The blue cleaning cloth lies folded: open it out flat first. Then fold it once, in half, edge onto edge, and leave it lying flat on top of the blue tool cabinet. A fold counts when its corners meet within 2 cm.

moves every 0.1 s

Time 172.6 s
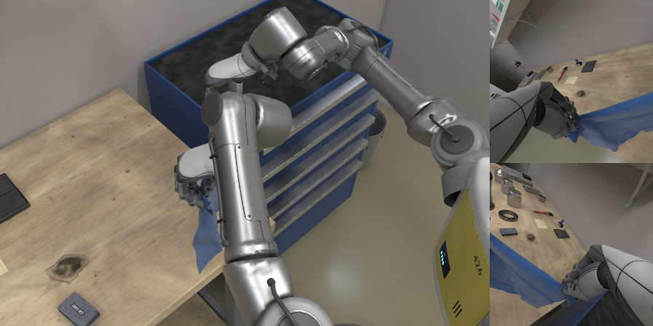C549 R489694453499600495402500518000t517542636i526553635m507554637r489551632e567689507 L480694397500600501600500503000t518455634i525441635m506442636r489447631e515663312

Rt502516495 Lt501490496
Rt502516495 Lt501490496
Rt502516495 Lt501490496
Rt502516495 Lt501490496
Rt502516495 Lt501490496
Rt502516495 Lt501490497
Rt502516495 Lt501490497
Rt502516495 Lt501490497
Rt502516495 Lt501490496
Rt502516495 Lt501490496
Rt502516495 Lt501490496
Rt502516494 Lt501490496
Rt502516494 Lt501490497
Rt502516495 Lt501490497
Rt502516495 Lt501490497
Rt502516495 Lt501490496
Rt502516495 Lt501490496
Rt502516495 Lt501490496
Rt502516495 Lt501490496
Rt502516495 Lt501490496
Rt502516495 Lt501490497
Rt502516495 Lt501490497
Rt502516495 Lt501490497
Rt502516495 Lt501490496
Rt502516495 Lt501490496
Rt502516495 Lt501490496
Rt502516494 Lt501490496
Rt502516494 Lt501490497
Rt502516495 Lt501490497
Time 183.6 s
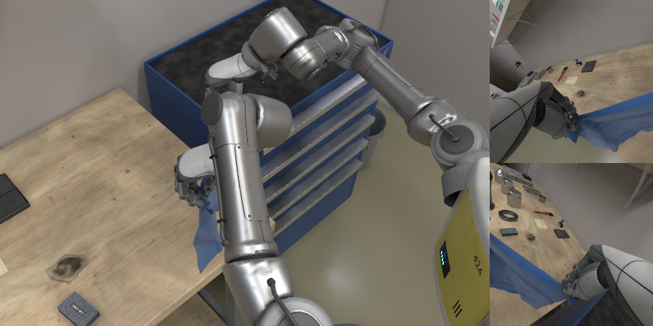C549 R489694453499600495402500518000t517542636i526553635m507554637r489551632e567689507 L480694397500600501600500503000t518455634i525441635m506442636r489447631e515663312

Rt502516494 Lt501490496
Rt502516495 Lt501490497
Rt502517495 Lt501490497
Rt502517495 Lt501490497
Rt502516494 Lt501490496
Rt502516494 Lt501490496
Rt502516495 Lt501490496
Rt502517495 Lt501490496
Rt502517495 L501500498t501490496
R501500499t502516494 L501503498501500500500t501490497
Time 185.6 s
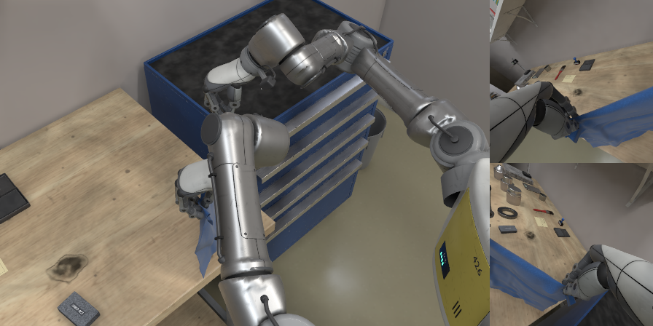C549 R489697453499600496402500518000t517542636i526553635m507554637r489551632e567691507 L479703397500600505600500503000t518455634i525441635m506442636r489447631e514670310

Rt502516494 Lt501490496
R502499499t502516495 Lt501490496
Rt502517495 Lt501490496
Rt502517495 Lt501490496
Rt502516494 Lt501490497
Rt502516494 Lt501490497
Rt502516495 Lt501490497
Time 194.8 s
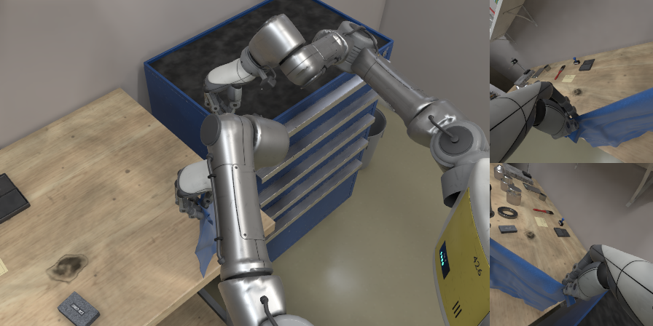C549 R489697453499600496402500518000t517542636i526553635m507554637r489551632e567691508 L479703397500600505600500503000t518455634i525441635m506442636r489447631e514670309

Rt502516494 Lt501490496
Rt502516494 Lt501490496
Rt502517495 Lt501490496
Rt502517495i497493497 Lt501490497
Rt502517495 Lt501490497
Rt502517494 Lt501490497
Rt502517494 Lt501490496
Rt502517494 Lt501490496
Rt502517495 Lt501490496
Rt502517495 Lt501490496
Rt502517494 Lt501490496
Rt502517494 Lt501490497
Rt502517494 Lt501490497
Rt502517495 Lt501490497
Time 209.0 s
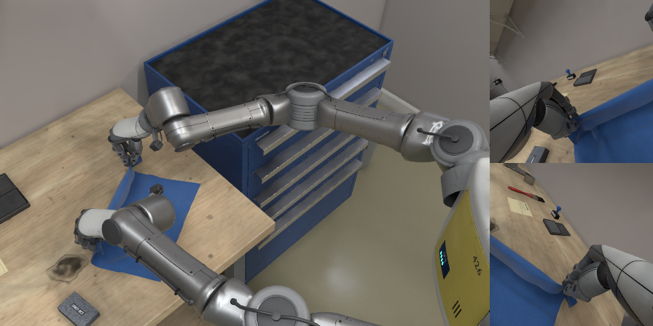C549 R429745462493600502402493520000t517541635i525552635m507553636r489551631e541715482 L418748406478597513596524487000t518455634i525441635m506442636r489447631e516698333

R528500493498502495500t502518494 L520499493497501489500t501490496
R528501493498502496500t502518494 L520500493497502490500t501490497
R528502493498501496500t502517494 L520501493497502491500t501490497
R526504492499501497500t502517494 L518502493497501493500t501490497
R523506493t502518494 L517504494497502495500t501490496
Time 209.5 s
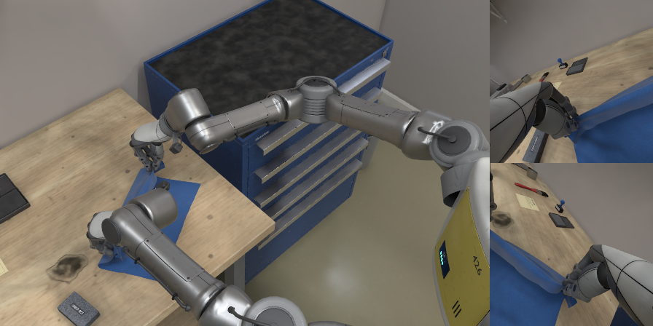C549 R442746459499600499403499523000t517541635i525552635m507553636r489551631e548717489 L427749404493599509598508484000t518455634i525441635m506442636r489447631e514698328

R522509494499501499500t502518495 L516506495497502495500t501490496
R521512494t502518495 L515506495497502496500t501490496
R518512495500501499500t502517494 L513505495498502497500t501490496
R514509496t502517494 L511505496499501498500t501490497
R509505497t502517494 L507503497499501498500t501490497
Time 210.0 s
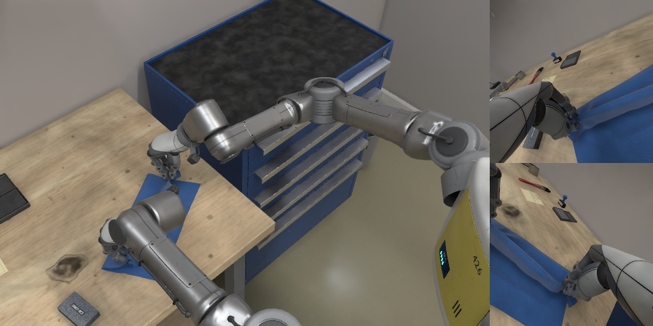C549 R452752456499600498403500525000t517541636i525553635m507553636r489551631e554722493 L435753402500600504598501480000t518455634i525441635m506442635r489447631e514700324

Rt502517494 Lt501490497
Rt502517494 L502499499500500500500t501490496
Rt502517494 Lt501490496
Rt502517494 L501499498t501490496
Rt502517494 Lt501490496
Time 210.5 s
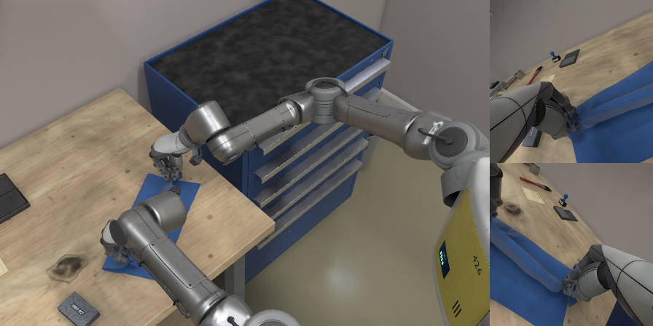C549 R453753456500600498403500525000t517541635i525553635m507553636r489551632e555722493 L435754401501600503598500480000t518455634i525441635m506442636r489447631e514700324

Rt502517494 Lt501490496
Rt502517494 Lt501490497
Rt502517494 Lt501490497
Rt502517494 Lt501490497
Rt502517494 Lt501490496
Rt502517494 Lt501490496
Rt502517494 Lt501490496
Rt502517495 Lt501490496
Rt502518495 Lt501490497
Rt502518494 Lt501490497
Rt502517494 Lt501490497
Rt502517494 Lt501490496
Rt502517494 Lt501490496
Rt502517494 Lt501490496
Rt502517494 Lt501490496
Rt502517494 Lt501490496
Rt502517494 Lt501490497
Rt502517494 Lt501490497
Rt502517494 Lt501490497
Rt502517494 Lt501490496
Rt502517494 Lt501490496
Rt502517494 Lt501490496
Rt502517494 Lt501490496
Rt502517494 Lt501490496
Rt502517494 Lt501490497
Rt502517495 Lt501490497
Rt502518495 Lt501490497
Rt502518494 Lt501490496
Rt502517494 Lt501490496
Rt502517494 Lt501490496
Rt502517494 Lt501490496
Rt502517494 Lt501490497
Rt502517494 Lt501490497
Rt502517494 Lt501490497
Rt502517494 Lt501490496
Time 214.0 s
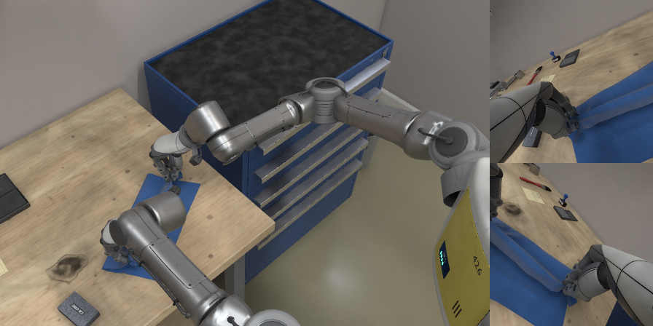C549 R453753456500600498403500525000t517541635i525553635m507553636r489551631e555722493 L435754401501600503598500480000t518455634i525441635m506442636r489447631e514700324

Rt502517494 Lt501490496
Rt502517494 Lt501490496
Rt502517494 Lt501490496
Rt502517494 Lt501490496
Rt502517494 Lt501490497
Rt502517494 Lt501490497
Rt502517494 Lt501490497
Rt502517494 Lt501490496
Rt502517494 Lt501490496
Rt502517494 Lt501490496
Rt502517494 Lt501490496
Rt502517494 Lt501490497
Rt502517494 Lt501490497
Rt502517495 Lt501490497
Rt502517495 Lt501490496
Rt502518494 Lt501490496
Rt502517494 Lt501490496
Rt502517494 Lt501490496
Rt502517494 Lt501490496
Rt502517494 Lt501490497
Rt502517494 Lt501490497
Rt502517494 Lt501490497
Rt502517494 Lt501490496
Rt502517494 Lt501490496
Rt502517494 Lt501490496
Rt502517494 Lt501490496
Rt502517494 Lt501490496
Rt502517494 Lt501490497
Rt502517494 Lt501490497
Rt502517494 Lt501490497
Rt502517495 Lt501490496
Rt502517495 Lt501490496
Rt502518494 Lt501490496
Rt502517494 Lt501490496
Rt502517494 Lt501490497
Rt502517494 Lt501490497
Rt502517494 Lt501490497
Rt502517494 Lt501490496
Rt502517494 Lt501490496
Rt502517494 Lt501490496
Rt502517494 Lt501490496
Rt502517494 Lt501490496
Rt502517494 Lt501490497
Rt502517494 Lt501490497
Rt502517494 Lt501490497
Rt502517494 Lt501490496
Rt502518494 Lt501490496
Rt502518495 Lt501490496
Rt502517494 Lt501490496
Rt502517494 Lt501490497
Rt502517494 Lt501490497
Rt502517494 Lt501490497
Rt502517494 Lt501490496
Rt502517494 Lt501490496
Rt502517494 Lt501490496
Rt502517494 Lt501490496
Rt502517494 Lt501490496
Rt502517494 Lt501490497
Rt502518494 Lt501490497
Rt502518494 Lt501490497
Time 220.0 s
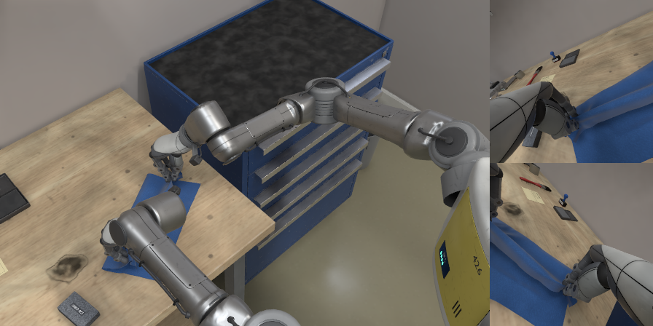C549 R453753456500600498403500525000t517541635i525553635m507553636r489551632e555722493 L435754401501600503598500480000t518455634i525441635m506442635r489447631e514700324

Rt502517494 Lt501490496
Rt502517494 Lt501490496
Rt502518494 Lt501490496
Rt502518494 Lt501490496
Rt502518494 Lt501490496
Rt502517494 Lt501490497
Rt502517494 Lt501490497
Rt502518494 Lt501490497
Rt502518494 Lt501490496
Rt502518494 Lt501490496
Rt502518494 Lt501490496
Rt502518494 Lt501490496
Rt502518494 Lt501490497
Rt502518494 Lt501490497
Rt502518494 Lt501490497
Rt502518494 Lt501490496
Rt502518494 Lt501490496
Rt502518494 Lt501490496
Rt502518494 Lt501490496
Rt502518494 Lt501490496
Rt502518494 Lt501490497
Rt502518494 Lt501490497
Rt502518494 Lt501490497
Rt502518494 Lt501490496
Rt502518494 Lt501490496
Rt502518494 Lt501490496
Rt502518494 Lt501490496
Rt502518494 Lt501490497
Rt502518494 Lt501490497
Rt502518494 Lt501490497
Rt502518494 Lt501490496
Rt502518494 Lt501490496
Rt502518494 Lt501490496
Rt502518494 Lt501490496
Rt502518494 Lt501490496
Rt502518494 Lt501490497
Rt502518494 Lt501490497
Rt502518494 Lt501490497
Rt502518494 Lt501490496
Rt502518494 Lt501490496
Rt502518494 Lt501490496
Rt502518494 Lt501490496
Rt502518494 Lt501490496
Rt502518494 Lt501490497
Rt502518494 Lt501490497
Rt502518494 Lt501490497
Rt502518494 Lt501490496
Rt502518494 Lt501490496
Rt502518494 Lt501490496
Rt502518494 Lt501490496
Rt502518494 Lt501490497
Rt502518494 Lt501490497
Rt502518494 Lt501490497
Rt502518494 Lt501490496
Rt502518494 Lt501490496
Rt502518494 Lt501490496
Rt502518494 Lt501490496
Rt502518494 Lt501490496
Rt502518494 Lt501490497
Rt502518494 Lt501490497
Rt502518494 Lt501490497
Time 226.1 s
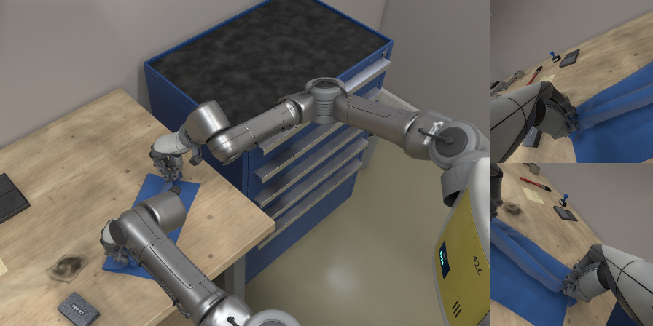C549 R453753456500600498403500525000t517541635i525553635m507553636r489551632e555722493 L435754401501600503598500480000t518455634i525441635m506442635r489447631e514700324

Rt502518494 Lt501490496
Rt502518494 Lt501490496
Rt502518494 Lt501490496
Rt502518494 Lt501490496
Rt502518494 Lt501490497
Rt502518494 Lt501490497
Rt502518494 Lt501490497
Rt502518494 Lt501490496
Rt502518494 Lt501490496
Rt502518494 Lt501490496
Rt502518494 Lt501490496
Rt502518494 Lt501490496
Rt502518494 Lt501490497
Rt502518494 Lt501490497
Rt502518494 Lt501490497
Rt502518494 Lt501490496
Rt502518494 Lt501490496
Rt502518494 Lt501490496
Rt502518494 Lt501490496
Rt502518494 Lt501490496
Rt502518494 Lt501490497
Rt502518494 Lt501490497
Rt502518494 Lt501490497
Rt502518494 Lt501490496
Rt502518494 Lt501490496
Rt502518494 Lt501490496
Rt502518494 Lt501490496
Rt502518494 Lt501490497
Rt502518494 Lt501490497
Rt502518494 Lt501490497
Rt502518494 Lt501490496
Rt502518494 Lt501490496
Rt502518494 Lt501490496
Rt502518494 Lt501490496
Rt502518494 Lt501490496
Rt502518494 Lt501490497
Rt502518494 Lt501490497
Rt502518494 Lt501490497
Rt502518494 Lt501490496
Rt502518494 Lt501490496
Rt502518494 Lt501490496
Rt502518494 Lt501490496
Rt502518494 Lt501490497
Rt502518494 Lt501490497
Rt502518494 Lt501490497
Rt502518494 Lt501490496
Rt502518494 Lt501490496
Rt502518494 Lt501490496
Rt502518494 Lt501490496
Rt502518494 Lt501490496
Rt502518494 Lt501490497
Rt502518494 Lt501490497
Rt502518494 Lt501490497
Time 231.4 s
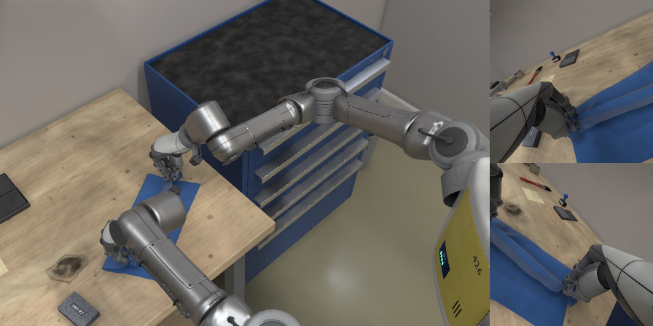C549 R453753456500600498403500525000t517541635i525553635m507553636r489551631e555722493 L435754401501600503598500480000t518455634i525441635m506442635r489447631e514700324

Rt502518494 Lt501490496
Rt502518494 Lt501490496
Rt502518494 Lt501490496
Rt502518494 Lt501490496
Rt502518494 Lt501490496
Rt502518494 Lt501490497
Rt502518494 Lt501490497
Rt502518494 Lt501490497
Rt502518494 Lt501490496
Rt502518494 Lt501490496
Rt502518494 Lt501490496
Rt502518494 Lt501490496
Rt502518494 Lt501490497
Rt502518494 Lt501490497
Rt502518494 Lt501490497
Rt502518494 Lt501490496
Rt502518494 Lt501490496
Rt502518494 Lt501490496
Rt502518494 Lt501490496
Rt502518494 Lt501490496
Rt502518494 Lt501490497
Rt502518494 Lt501490497
Rt502518494 Lt501490497
Rt502518494 Lt501490496
Rt502518494 Lt501490496
Rt502518494 Lt501490496
Rt502518494 Lt501490496
Rt502518494 Lt501490497
Rt502518494 Lt501490497
Rt502518494 Lt501490497
Rt502518494 Lt501490496
Rt502518494 Lt501490496
Rt502518494 Lt501490496
Rt502518494 Lt501490496
Rt502518494 Lt501490496
Rt502518494 Lt501490497
Rt502518494 Lt501490497
Rt502518494 Lt501490497
Rt502518494 Lt501490496
Rt502518494 Lt501490496
Rt502518494 Lt501490496
Rt502518494 Lt501490496
Rt502518494 Lt501490496
Rt502518494 Lt501490497
Rt502518494 Lt501490497
Rt502518494 Lt501490497
Rt502518494 Lt501490496
Rt502518494 Lt501490496
Rt502518494 Lt501490496
Rt502518494 Lt501490496
Rt502518494 Lt501490497
Rt502518494 Lt501490497
Rt502518494 Lt501490497
Rt502518494 Lt501490496
Rt502518494 Lt501490496
Rt502518494 Lt501490496
Rt502518494 Lt501490496
Rt502518494 Lt501490496
Rt502518494 Lt501490497
Rt502518494 Lt501490497
Rt502518494 Lt501490497
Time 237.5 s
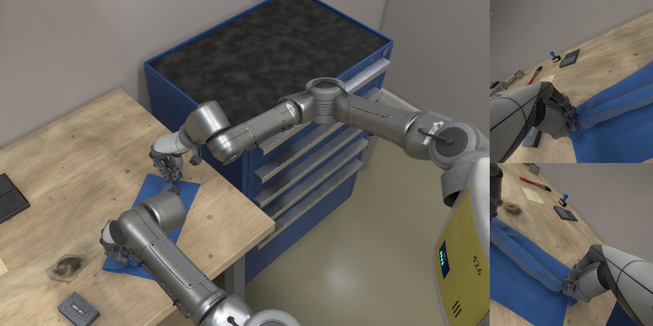C549 R453753456500600498403500525000t517541635i525553635m507552636r489551632e555722493 L435754401501600503598500480000t518455634i525441635m506442635r489447631e514700324

Rt502518494 Lt501490496
Rt502518494 Lt501490496
Rt502518494 Lt501490496
Rt502518494 Lt501490496
Rt502518494 Lt501490496
Rt502518494 Lt501490497
Rt502518494 Lt501490497
Rt502518494 Lt501490497
Rt502518494 Lt501490496
Rt502518494 Lt501490496
Rt502518494 Lt501490496
Rt502518494 Lt501490496
Rt502518494 Lt501490497
Rt502518494 Lt501490497
Rt502518494 Lt501490497
Rt502518494 Lt501490496
Rt502518494 Lt501490496
Rt502518494 Lt501490496
R507499497t502518494 L506499497t501490496
R514499495t502518494 L513499495t501490496
R518500494t502518494 L516499494t501490497
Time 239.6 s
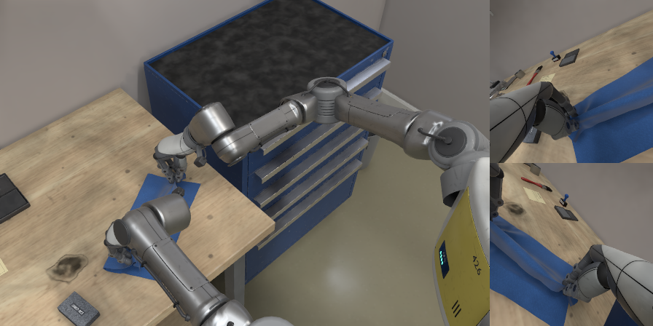C549 R457753455500600498403500525000t517541635i525553635m507552636r489551631e556722494 L438754400500600503598500480000t518455634i525441635m506442635r489447631e513700321

R519501495t502518494 L516500495t501490497
R516505496t502518494 L513503496499500500500t501490497
R512508496t502518494 L510508497t501490496
R507507498t502518494 L506507498499500499500t501490496
Rt502518494 Lt501490496
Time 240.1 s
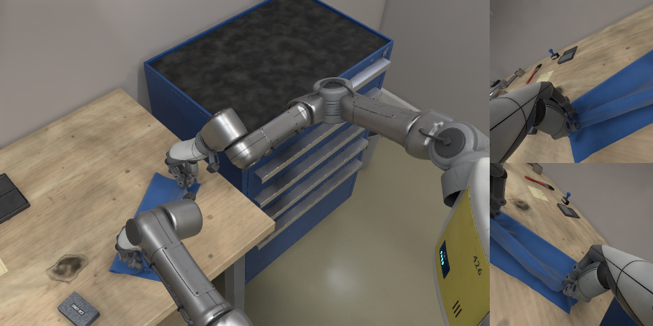C549 R463757454500600498403500525000t517541635i525553635m507552636r489551632e561725497 L443757399501600502598500480000t518455634i525441635m506442636r489447631e513702317

R501499499t502518494 Lt501490496
Rt502518494 Lt501490497
Rt502518494 Lt501490497
R501499499t502518494 Lt501490497
Rt502518494 Lt501490496
Rt502518494 Lt501490496
Rt502518494 Lt501490496
Rt502518494 Lt501490496
Rt502518494 Lt501490496
Rt502518494 Lt501490497
Rt502518494 Lt501490497
Rt502518494 Lt501490497
Rt502518494 Lt501490496
Rt502518494 Lt501490496
Rt502518494 Lt501490496
Rt502518494 Lt501490496
Rt502518494 Lt501490496
Rt502518494 Lt501490497
Rt502518494 Lt501490497
Rt502518494 Lt501490497
Rt502518494 Lt501490496
Rt502518494 Lt501490496
Rt502518494 Lt501490496
Rt502518494 Lt501490496
Rt502518494 Lt501490497
Rt502518494 Lt501490497
Rt502518494 Lt501490497
Rt502518494 Lt501490496
Rt502518494 Lt501490496
Rt502518494 Lt501490496
Rt502518494 Lt501490496
Rt502518494 Lt501490496
Rt502518494 Lt501490497
Rt502518494 Lt501490497
Rt502518494 Lt501490497
Rt502518494 Lt501490496
Rt502518494 Lt501490496
Rt502518494 Lt501490496
Rt502518494 Lt501490496
Rt502518494 Lt501490497
Rt502518494 Lt501490497
Rt502518494 Lt501490497
Rt502518494 Lt501490496
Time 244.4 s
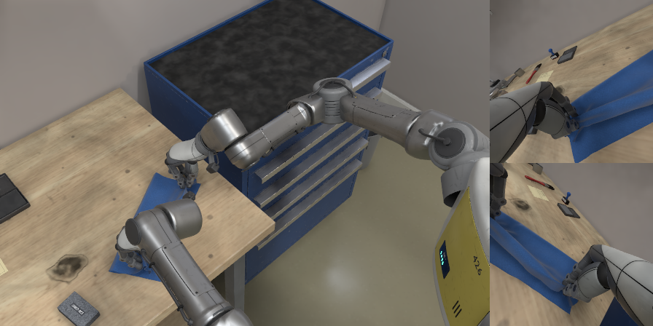C549 R462757453500600498403500525000t517541635i525553635m507552636r489551631e560725497 L443757399501600502598500480000t518455634i525441635m506442636r489447631e513702317

Rt502518494 Lt501490496
Rt502518494 Lt501490496
Rt502518494 Lt501490496
Rt502518494 Lt501490496
Rt502518494 Lt501490497
Rt502518494 Lt501490497
Rt502518494 Lt501490497
Rt502518494 Lt501490496
Rt502518494 Lt501490496
Rt502518494 Lt501490496
Rt502518494 Lt501490496
Rt502518494 Lt501490496
Rt502518494 Lt501490497
Rt502518494 Lt501490497
Rt502518494 Lt501490497
Rt502518494 Lt501490496
Rt502518494 Lt501490496
Rt502518494 Lt501490496
Rt502518494 Lt501490496
Rt502518494 Lt501490497
Rt502518494 Lt501490497
Rt502518494 Lt501490497
Rt502518494 Lt501490496
Rt502518494 Lt501490496
Rt502518494 Lt501490496
Rt502518494 Lt501490496
Rt502518494 Lt501490496
Rt502518494 Lt501490497
Rt502518494 Lt501490497
Rt502518494 Lt501490497
Rt502518494 Lt501490496
Rt502518494 Lt501490496
Rt502518494 Lt501490496
Rt502518494 Lt501490496
Rt502518494 Lt501490497
Rt502518494 Lt501490497
Rt502518494 Lt501490497
Rt502518494 Lt501490496
Rt502518494 Lt501490496
Rt502518494 Lt501490496
Rt502518494 Lt501490496
Rt502518494 Lt501490496
Rt502518494 Lt501490497
Rt502518494 Lt501490497
Rt502518494 Lt501490497
Rt502518494 Lt501490496
Rt502518494 Lt501490496
Rt502518494 Lt501490496
Rt502518494 Lt501490496
Rt502518494 Lt501490496
Rt502518494 Lt501490497
Rt502518494 Lt501490497
Rt502518494 Lt501490497
Rt502518494 Lt501490496
Rt502518494 Lt501490496
Rt502518494 Lt501490496
Rt502518494 Lt501490496
Rt502518494 Lt501490497
Rt502518494 Lt501490497
Rt502518494 Lt501490497
Rt502518494 Lt501490496
Rt502518494 Lt501490496
Rt502518494 Lt501490496
Rt502518494 Lt501490496
Rt502518494 Lt501490496
Rt502518494 Lt501490497
Rt502518494 Lt501490497
Rt502518494 Lt501490497
Rt502518494 Lt501490496
Rt502518494 Lt501490496
Rt502518494 Lt501490496
Rt502518494 Lt501490496
Rt502518494 Lt501490497
Rt502518494 Lt501490497
Rt502518494 Lt501490497
Rt502518494 Lt501490496
Rt502518494 Lt501490496
Rt502518494 Lt501490496
Rt502518494 Lt501490496
Rt502518494 Lt501490496
Rt502518494 Lt501490497
Rt502518494 Lt501490497
Rt502518494 Lt501490497
Rt502518494 Lt501490496
Rt502518494 Lt501490496
Rt502518494 Lt501490496
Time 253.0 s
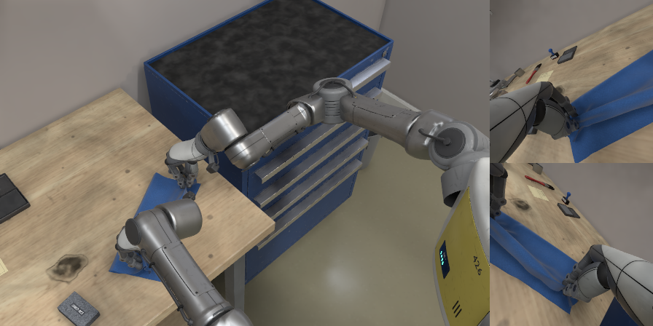C549 R462757453500600498403500525000t517541635i525553635m507552636r489551631e560725497 L443757399501600502598500480000t518455634i525441635m506442636r489447631e513702317

R501501499t502518494 L500501499499502500500t501490496
R500505499501500499500t502518494e496499498 L499505499498504500500t501490496
R498507500502500499500t502518494 L497507500498504500500t501490497
R496507500t502518494 L495508501t501490497
R495506500t502518494 L495506501500501500500t501490497
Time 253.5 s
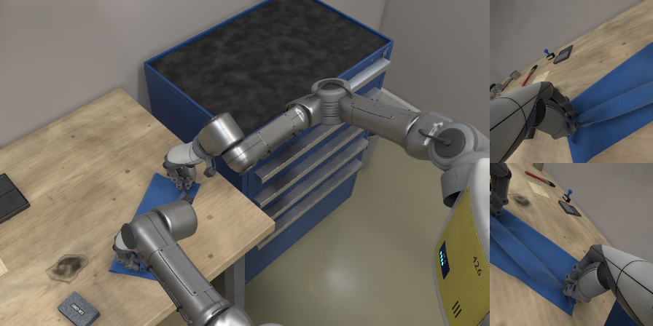C549 R461760454501600500403501525000t517541635i525553635m507552636r489551631e559725496 L441760400501600499597498475000t518455634i525441635m506442636r489447631e513703320

R494506501t502518494 L495506500t501490496
R494505501t502518494 L495505500t501490496
R495504501t502518494 L495504500t501490496
R497503501t502518494 L497502500t501490496
Rt502518494 Lt501490497
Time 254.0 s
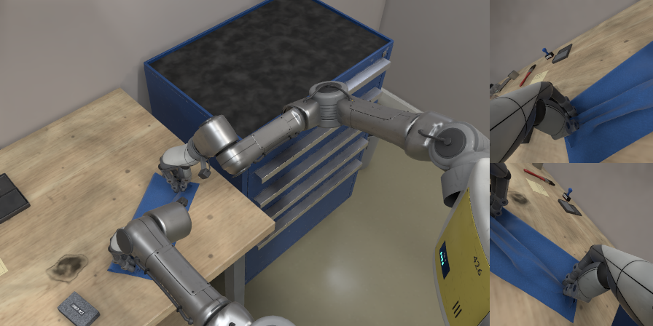C549 R458762455501600500403501525000t517541635i525553635m507553636r489551632e558726494 L438763401502600499597498475000t518455634i525441635m506442635r489447631e514704323

Rt502518494 Lt501490497
Rt502518494 Lt501490497
Rt502518494 Lt501490496
R502501499t502516496i498494498m499496498r500501500 L502500498t501492497i499506498m500503498r500499500
R504501499t501511497i499498499m500498498r500502500 L503500498t500496499i499504499m500502499r500497500
R506501498t501504499i500503500m500503499r500506500 L504500498t499504501i499499500m500497500r500492500
R507501498t500500499i500505500m500504499 L504500498t499505501i499498500r500494500
